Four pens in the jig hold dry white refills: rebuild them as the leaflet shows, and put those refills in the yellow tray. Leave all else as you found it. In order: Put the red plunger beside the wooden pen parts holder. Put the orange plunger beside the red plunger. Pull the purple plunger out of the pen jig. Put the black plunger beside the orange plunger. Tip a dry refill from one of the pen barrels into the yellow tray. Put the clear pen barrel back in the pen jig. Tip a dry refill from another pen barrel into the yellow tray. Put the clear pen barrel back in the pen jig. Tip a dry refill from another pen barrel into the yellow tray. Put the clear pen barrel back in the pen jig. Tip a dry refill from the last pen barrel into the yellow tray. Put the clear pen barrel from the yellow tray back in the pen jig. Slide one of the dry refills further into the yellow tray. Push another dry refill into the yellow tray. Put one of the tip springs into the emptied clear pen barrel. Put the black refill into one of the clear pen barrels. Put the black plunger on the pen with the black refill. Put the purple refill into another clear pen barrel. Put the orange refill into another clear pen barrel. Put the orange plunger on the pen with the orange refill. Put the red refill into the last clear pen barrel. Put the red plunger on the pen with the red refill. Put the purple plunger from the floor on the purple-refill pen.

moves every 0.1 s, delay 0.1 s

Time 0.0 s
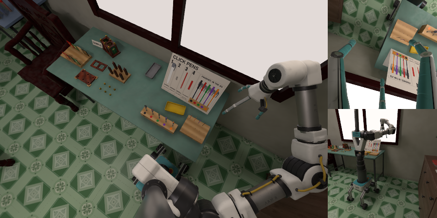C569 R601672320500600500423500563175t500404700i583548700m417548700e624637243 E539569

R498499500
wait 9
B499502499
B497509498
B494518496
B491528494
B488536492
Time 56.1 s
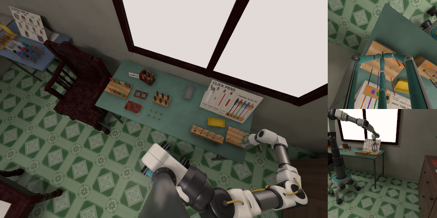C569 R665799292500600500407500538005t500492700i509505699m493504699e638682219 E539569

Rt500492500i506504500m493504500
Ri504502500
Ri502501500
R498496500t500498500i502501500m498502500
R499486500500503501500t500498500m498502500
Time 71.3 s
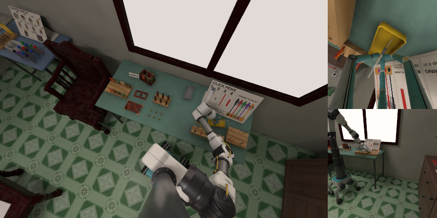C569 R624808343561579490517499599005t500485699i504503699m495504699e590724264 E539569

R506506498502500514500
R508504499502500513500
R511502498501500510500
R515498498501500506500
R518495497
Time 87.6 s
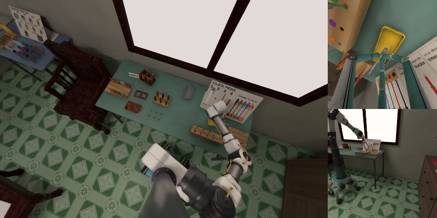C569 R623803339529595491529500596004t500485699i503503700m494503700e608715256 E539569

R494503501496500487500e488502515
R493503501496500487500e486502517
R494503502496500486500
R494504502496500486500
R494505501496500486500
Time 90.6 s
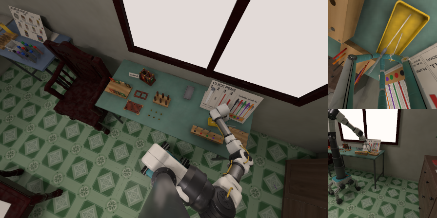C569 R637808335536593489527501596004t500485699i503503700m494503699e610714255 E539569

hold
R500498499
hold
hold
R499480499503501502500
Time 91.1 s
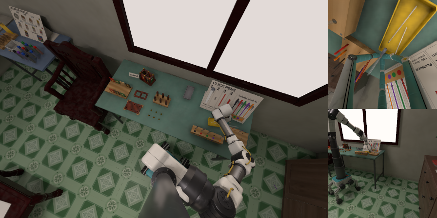C569 R640807334536592489527501596004t500485699i503503700m494503699e611713254 E539569

R500461498507502504500
R501441498511503507500e532482467
R501433496512503509500
R501428496514504510500
R500429495515505511500
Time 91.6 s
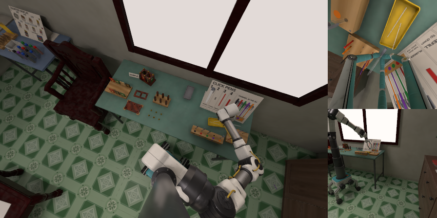C569 R640792334530595498530493595004t500485699i503503700m494503700e620708244 E539569

R498436493517505513500
R496445491517506514500
R494457489518506515500e515488452
R492467487518507515500
R491477486518507515500
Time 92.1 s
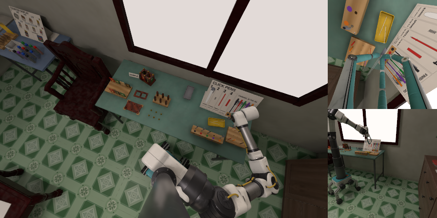C569 R638766332513597520540476589004t500485699i503503700m494503700e628702226 E539569

R490485484518507515500
R489491484518507515500
R488495483518508516500
R488498483518508516500
R488499483517509515500
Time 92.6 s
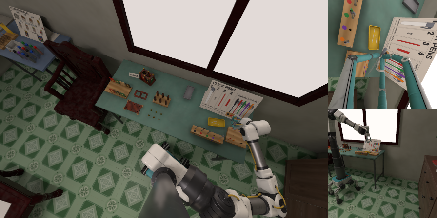C569 R633760328496589545556465575004t500485699i503503700m494503700e629701204 E539569

R487499483517509515500
R486499483517510515500
R486500482517510515500
R485500482517511515500
R485500482517511514500
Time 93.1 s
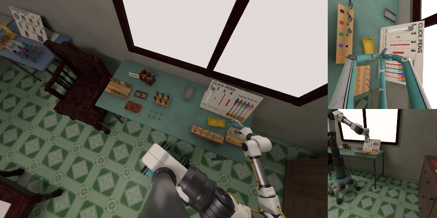C569 R627759323485573567573463557004t500485699i503503700m494503700e624699184 E539569

R483500482517512514500
R483501482516513514500
R482501482516513514500
R481501483516514513500
R480500483516514512500
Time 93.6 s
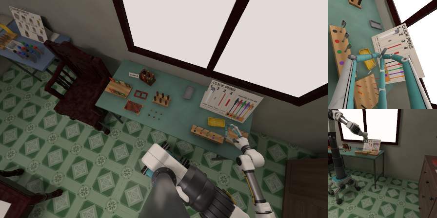C568 R621758316486552584589469534004t500485699i503503700m494503700e616697168 E539569

R480501483516515512500
R481502483516515511500
R482506484516516510500
R483510485516517509500
R484517486516517509500
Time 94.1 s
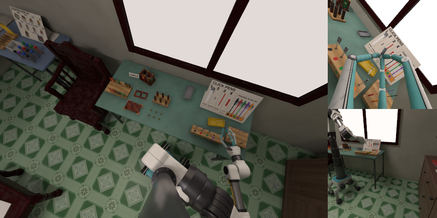C568 R615757310498529596598481508004t500485699i503503700m494503700e593711156 E539569

R485524488516517509500
R488535492516517508500
R491542496515516507500
R494540498512513505500
R496533500509509503500
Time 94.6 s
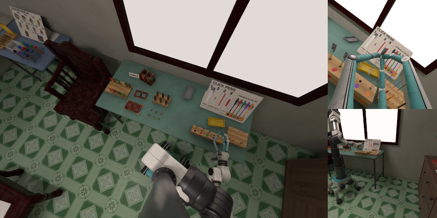C568 R611767306520507598598495480004t500485699i503503700m494503700e569724156 E539569

R498520500505506502500
R499511501
hold
hold
hold
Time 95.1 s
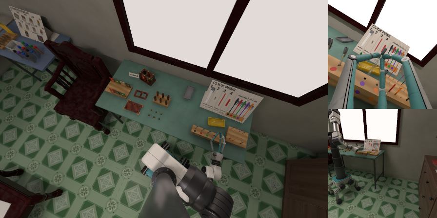C568 R611776305529500596596500471004t500485699i503503700m494503700e566729161 E539569

R499499500
hold
hold
R498501503497500500500
R497504506493500500500
R496507506492500500500
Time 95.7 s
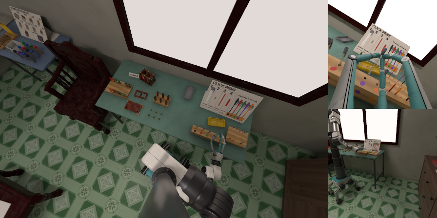C568 R611776306529501596596500471004t500485699i503503700m494503700e566729161 E539569

R497510505494500500500
R498512503
R499513501
R500510500499500500500
R499505500
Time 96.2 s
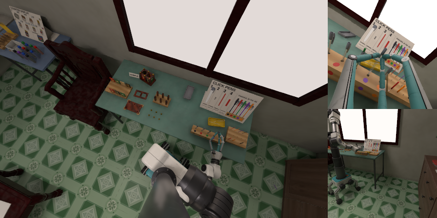C568 R611781307529508595596498471004t500485699i503503700m494503700e562731163 E539569

hold
hold
hold
hold
hold
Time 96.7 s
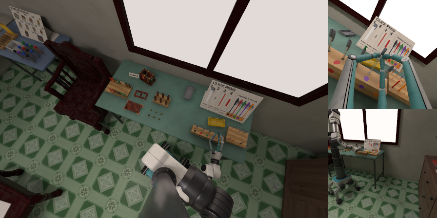C568 R611783307529509595596498472004t500485699i503503700m494503700e562732163 E539569

R499499501
hold
hold
R500506501
R500513501
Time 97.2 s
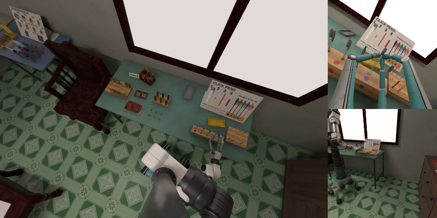C568 R611783307529509595596498472004t500485699i503503700m494503700e562732163 E539569

R500520501
R500521501
R499520501
R499516501t500505499i494496498m506497498
R500510500t500502499i498499499m502499499
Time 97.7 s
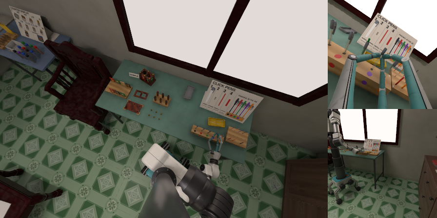C568 R611790307529508595596498472004t500485699i503503700m494503700e566733166 E539569

Rt500499500i501500500m499500500
Rt500499500i501500500m499500500
Rt500498500i501501500m498501500
R499499501t500498500i502501500
Rt500495500i507503500m494503500
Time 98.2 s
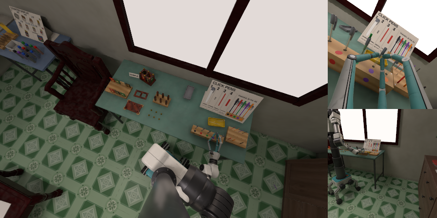C568 R611793307529508595596498472009t500482700i505504700m492504700e567733168 E539569

Ri511505499m493504500
Rt500499500m494504500
Rt500502500
R498499499t500504500i501500500
R496498491
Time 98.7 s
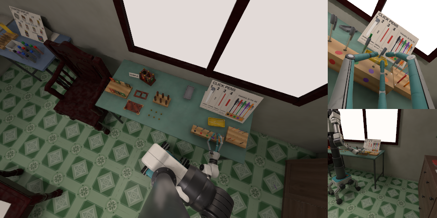C568 R611793308529509595596498472025t500479700i516509699m485509700e567733168 E539569

R490498484
R477498484502500500500
R463499492503500500500
R451500505505500500500
R445502515505500500500
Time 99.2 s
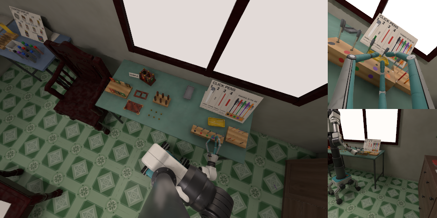C568 R605793303529507596596498472023t500482700i515509699m485509700e564732164 E539569

R447502523505500499500
R454502527505500499500
R472501528
R489500527502499500500
R500500522
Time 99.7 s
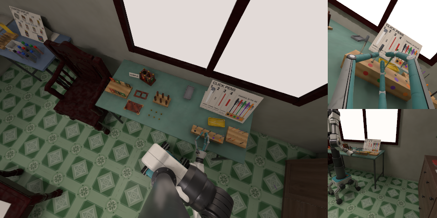C568 R585793312529500596596499471023t500482700i515509699m485509700e553737171 E539569

R504500517
R502500510
hold
R500499502
hold
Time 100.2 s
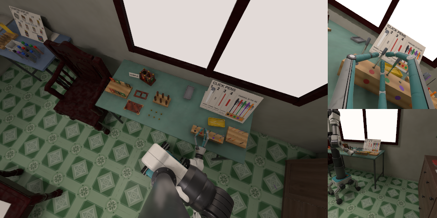C569 R586793318528500596596500472023t500482700i515509699m485509700e553740175 E539569

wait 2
R500499500
R501499500t500503500i498499500m503498500
Rt500505500i496498500m505497500
R500499500t500505500i496498500m505497500
Rt500501500i496498500m505497500
